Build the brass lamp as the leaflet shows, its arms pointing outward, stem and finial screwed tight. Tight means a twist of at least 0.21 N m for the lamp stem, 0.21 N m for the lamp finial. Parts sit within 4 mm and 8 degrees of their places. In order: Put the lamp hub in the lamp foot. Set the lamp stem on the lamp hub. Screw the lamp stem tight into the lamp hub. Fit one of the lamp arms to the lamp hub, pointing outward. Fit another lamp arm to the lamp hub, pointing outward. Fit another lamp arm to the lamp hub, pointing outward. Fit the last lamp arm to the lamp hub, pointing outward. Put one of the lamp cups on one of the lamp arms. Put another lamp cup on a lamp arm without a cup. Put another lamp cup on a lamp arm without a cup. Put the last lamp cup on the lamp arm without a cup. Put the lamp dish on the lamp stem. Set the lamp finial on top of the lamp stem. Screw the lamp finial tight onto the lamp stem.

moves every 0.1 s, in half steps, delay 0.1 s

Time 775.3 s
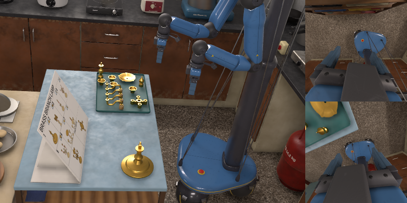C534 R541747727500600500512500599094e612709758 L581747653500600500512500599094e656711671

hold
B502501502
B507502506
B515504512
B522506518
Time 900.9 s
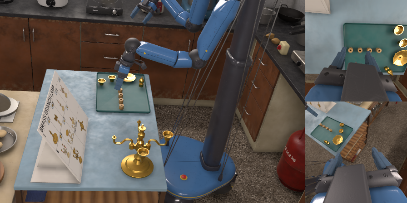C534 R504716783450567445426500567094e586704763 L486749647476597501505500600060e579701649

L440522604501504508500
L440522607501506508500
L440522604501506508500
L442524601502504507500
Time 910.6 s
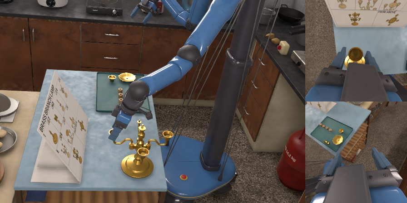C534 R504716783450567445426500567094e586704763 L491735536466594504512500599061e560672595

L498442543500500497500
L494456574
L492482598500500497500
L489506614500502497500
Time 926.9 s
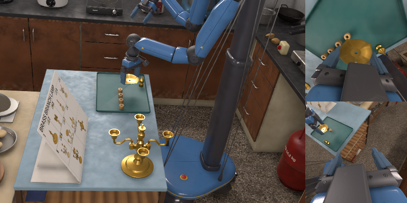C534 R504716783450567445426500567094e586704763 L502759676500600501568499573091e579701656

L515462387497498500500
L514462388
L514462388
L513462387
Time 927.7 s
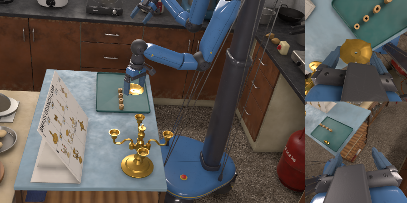C534 R504716783450567445426500567094e586704763 L508743627498600500567501574091e585702645

L513462387493500505500
L511460386493500505500
L511460386493500505500
L511462386493500505500
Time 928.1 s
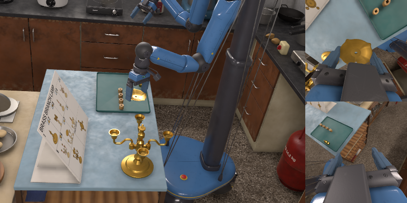C534 R504716783450567445426500567094e586704763 L511735602494600497567506574091e582701638

L513462387493500505500
L514460385493500502500
L514460385494500500500
L513460387496500499500
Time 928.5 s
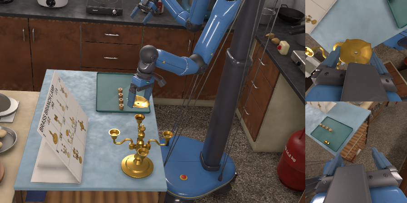C534 R504716783450567445426500567094e586704763 L513727577491599493567511573091e577697628

L514460388497498497500
L516460390501498496500
L515468400505500494500
L515476412507500492500
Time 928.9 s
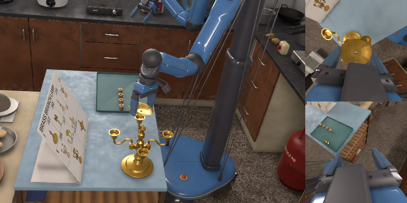C534 R504716783450567445426500567094e586704763 L517718553493599493567510574091e570689612

L511496438508500491500
L507512467509500492500
L503510487
hold
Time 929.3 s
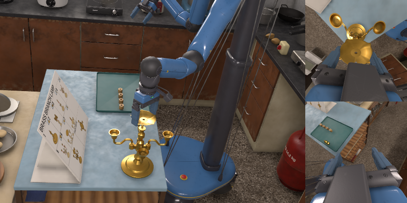C534 R504716783450567445426500567094e586704763 L519718539500600500567500574091e566680600

hold
L500498503
hold
hold
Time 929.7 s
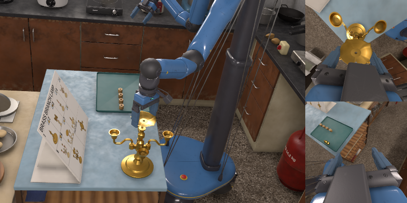C534 R504716783450567445426500567094e586704763 L519718538500600500567500574091e566680600

L500500500
L498504499501500498500
L498506499
L497508500
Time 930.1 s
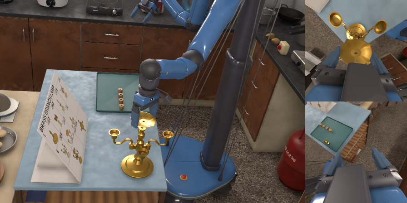C534 R504716783450567445426500567094e586704763 L519719538500600500567500574091e566679600

L497508500
L500508500
L501508498
L502510501
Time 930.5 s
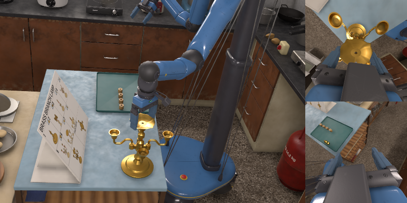C534 R504716783450567445426500567094e586704763 L518721538500600500567500574091e565679600

L502508501
L500508500
L500508500
L500508500
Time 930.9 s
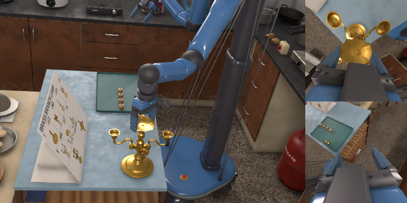C534 R504716783450567445426500567094e586704763 L518724538500600500567499574091e566680600

L502508501
L502506501
L500504500
L500504500
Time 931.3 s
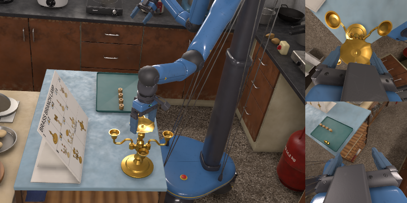C534 R504716783450567445426500567094e586704763 L518725538500600500567500574091e566680600

L500506500500500500514
hold
L498500499
hold
hold
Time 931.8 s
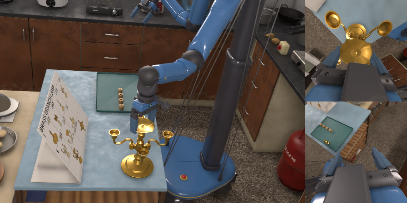C534 R504716783450567445426500567094e586704763 L518725538500600500567500574094e566680600

hold
hold
hold
hold
hold
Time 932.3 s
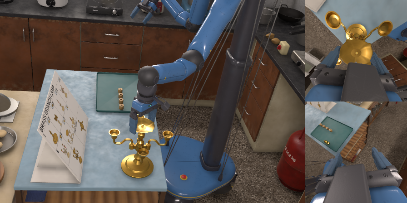C534 R504716783450567445426500567094e586704763 L518725538500600500567500574094e566680600

hold
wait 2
L500474503492500506500
L499452507485498511500
L500458531488494511500
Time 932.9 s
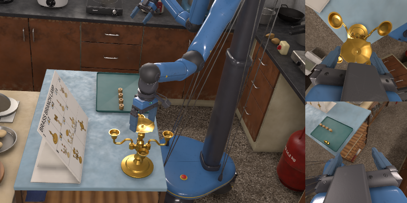C534 R503716783450567445426500567094e586704763 L518722538497600496567505574094e566681601

L499474560492492509500
L498498588493488508500
L495518607496484507492
L497530614500484506500
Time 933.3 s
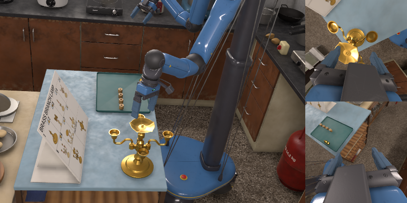C534 R504716783450567445426500567094e586704763 L518718553491599488561515578094e571689612

L499530615505484504500
L500530616507484504500
L502530615507484504492
L500532613506484502500
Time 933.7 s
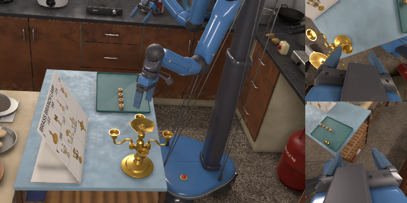C534 R504716783450567445426500567094e586704763 L517724578488599490550515585080e579698629

L499532615507484501492
L500530616510484501500
L500530616510482498492
L500530616510482498500
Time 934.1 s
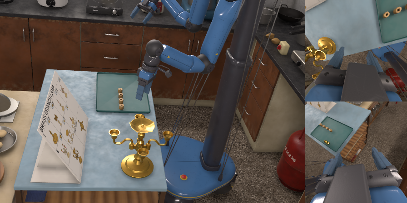C534 R504716783450567445426500567094e586704763 L517731603489599493538511592064e588702641

L500530616510484498492
L502530615508484497500
L502530615508482494495
L502530615508482494500
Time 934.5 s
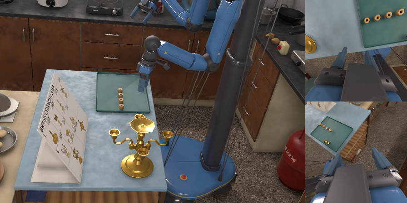C534 R504716783450567445426500567094e586704763 L518737628492600497526505596050e595704647

L500530616507484492500
L500530616505484494500
L502530615504482495500
L502530615502482494500
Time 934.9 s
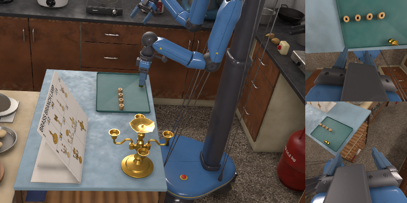C534 R504716783450567445426500567094e586704763 L518744654497600499514501599050e597704650

L499528615501484496500
L499528615503484497500
L500530613503482497500
L500532608501484498500
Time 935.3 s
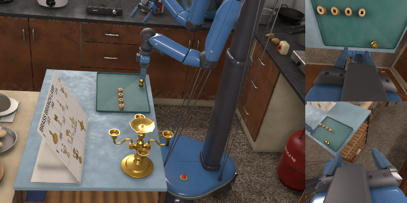C534 R504716783450567445426500567094e586704763 L518750679500600499501501600050e593704653

L500534598502486501500
L501538569502490501500
L500538540501494498500
L498522517
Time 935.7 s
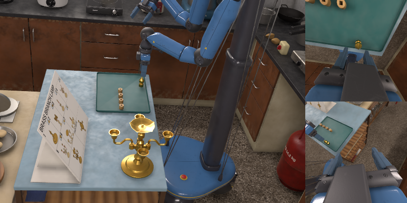C534 R504716784450567445426500567094e586704763 L518758697500600499491501600050e588703658

hold
L500500500502500501500
hold
L502504501
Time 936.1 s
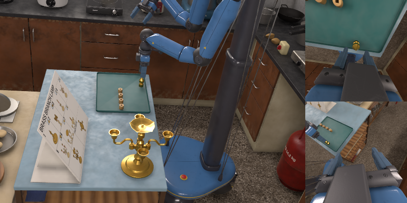C534 R504716783450567445426500567094e586704763 L518760698500600500491500600050e587702659

L500520500
L498536499
L498544499
L500546500502500501492
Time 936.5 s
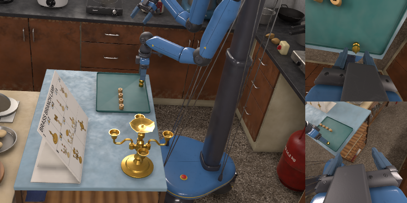C534 R504716783450567445426500567094e586704763 L518765698500600500491500600050e587702659

L500542500
L500536500
L500520500
L500504500500500500492
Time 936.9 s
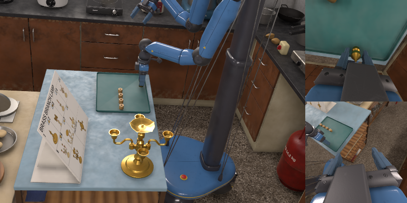C534 R504716783450567445426500567094e586704763 L518774698500600500491500600042e587702659

hold
L500500500500500500492
hold
L500500500500500500492
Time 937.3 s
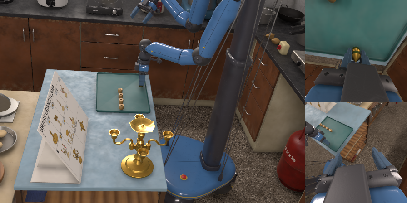C534 R504716783450567445426500567094e586704763 L518774698500600500491500600028e587702659

L501496498
L501476490500494500492
L501454474500484500500
L500446442500466500500
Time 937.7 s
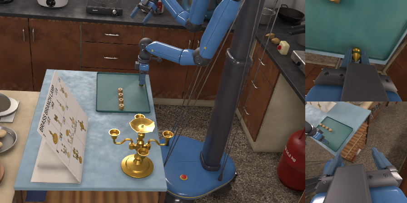C534 R503716783450567445426500567094e586704763 L518771696499600500487500599027e587702658

L502446409500448500500
L502450393500438500500
L500456389498434499500
L500456387498434499500
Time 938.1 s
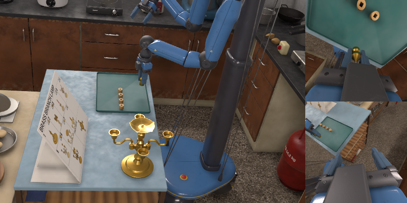C534 R504716783450567445426500567094e586704763 L518759676499600501449499586027e594704653

L500456387499434502500
L500456389499434502500
L500456389499434502500
L499456388499434504500
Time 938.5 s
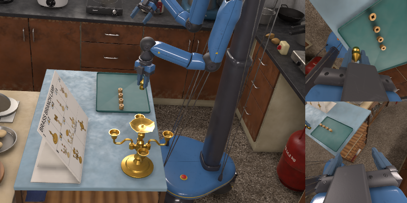C534 R504716783450567445426500567094e586704763 L518750652499600501414498551027e598704650

L498456385498432506500
L498456385498434509500
L498456385498434509500
L497456387497434510500
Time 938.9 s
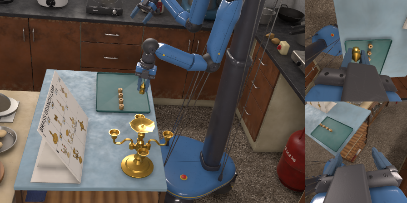C534 R504716783450567445426500567094e586704763 L518740627493600499400493503027e596704648

L495454385498434511500
L498454385499434510500
L498454385498434509500
L500454384498434509500
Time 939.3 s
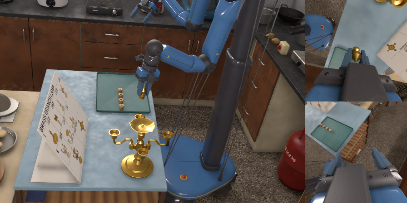C534 R504716783450567445426500567094e586704763 L517731602488599494412486455027e590703643

L498454385498434511500
L498454385500436513500
L498454385500436513500
L500454384502436510500
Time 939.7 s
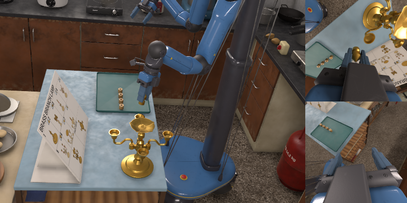C534 R504716783450567445426500567094e586704763 L517721577484598487446480418027e582700632

L500454387505436507500
L501454388506436508500
L502458391506438508500
L504476403510442501500
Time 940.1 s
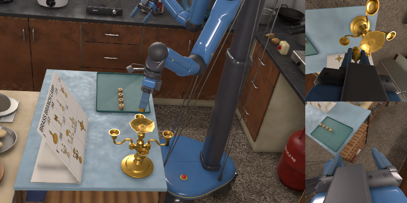C534 R504716783450567445426500567094e586704763 L517712552486598484492483402027e573693617

L504498425516452493500
L504520456523468485500
L504534483526484482500
L503524497516494487500
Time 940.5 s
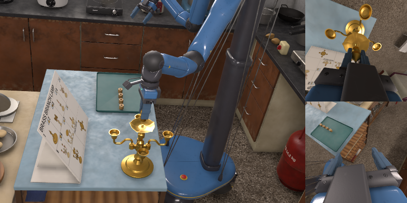C534 R504716783450567445426500567094e586704763 L518713538497600496522496403027e567681602

hold
hold
hold
hold
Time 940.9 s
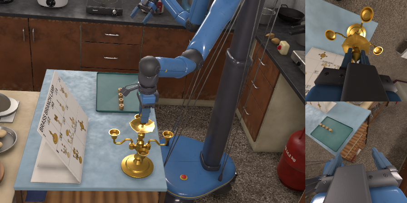C534 R504716783450567445426500567094e586704763 L518716538501600500524500403027e565678599

hold
L500502500
L500506500
L500506500
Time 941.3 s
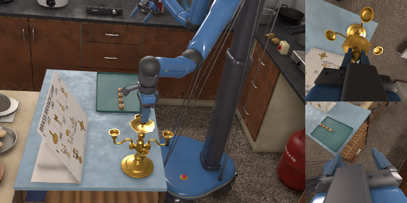C534 R504716783450567445426500567094e586704763 L518716538501600500523500403027e565678599

L502506501499500502500
L502506501
L503508500
L500508500
